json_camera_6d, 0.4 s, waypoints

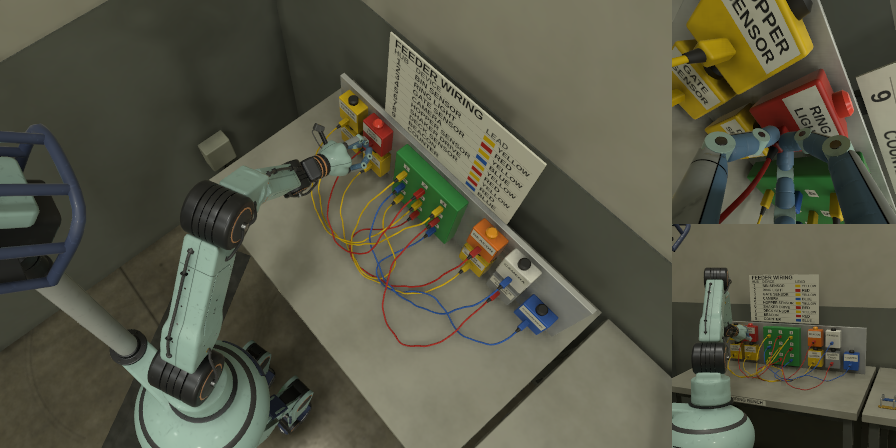R 78 -210 1349, 74 -40 54, 67 31 -68, 4, tips 0 -14 144, 3 2 140, -11 8 145. Base. Camera 1343, -5 -40 -92
{"arm": {"position": [0.078, -0.210, 1.349], "rotation": [-0.106, -0.860, -0.500, 0.666, 0.312, -0.677], "gripper": 0.004, "thumb": [0.000, -0.014, 0.144], "index": [0.003, 0.002, 0.140], "middle": [-0.011, 0.008, 0.145]}, "base": [0.000, 0.000, 0.000]}

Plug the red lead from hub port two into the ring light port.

{"arm": {"position": [0.076, -0.209, 1.348], "rotation": [-0.108, -0.859, -0.501, 0.665, 0.312, -0.678], "gripper": 0.005, "thumb": [0.000, 0.002, 0.135], "index": [-0.010, -0.005, 0.130], "middle": [0.009, -0.005, 0.129]}, "base": [0.000, 0.000, 0.000]}
